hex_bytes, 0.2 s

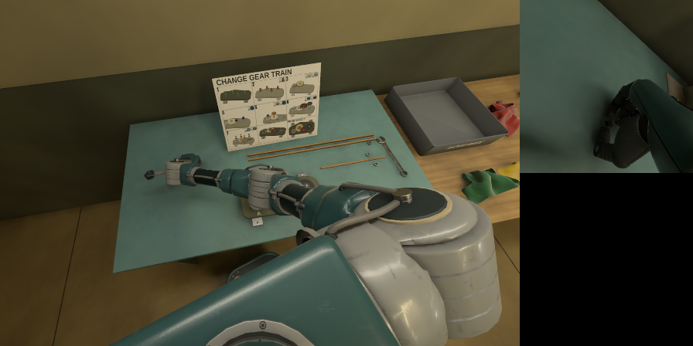R -294 769 388, 0 100 0, -14 0 99, 8, tips 17 30 106, 18 63 107, 6 43 74, -10 40 66, -22 39 59. Base. Camera 1614, 0 90 44, 100 0 0

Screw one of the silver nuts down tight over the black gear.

800800800800800800F8180E8147FF8117C380D800800800800800800800800800800800800
